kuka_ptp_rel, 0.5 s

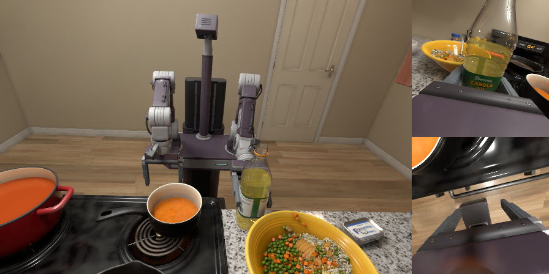R joints -5 16 92 0 72 5, 420 -155 14, 0 0 -100, 0 -100 0, 110. L joints -10 14 128 11 -43 -7, 598 129 101, 98 -4 -17, -4 -100 -1, 77. Torso joints 505. Camera 1041 -38 545, -88 4 -47, 2 100 5

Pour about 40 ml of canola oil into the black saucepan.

L: PTP_REL {A1 -0.05, A2 1.16, A3 0.43, A4 -0.25, A5 -1.57, A6 0.40}
L: GRIP(70.7)
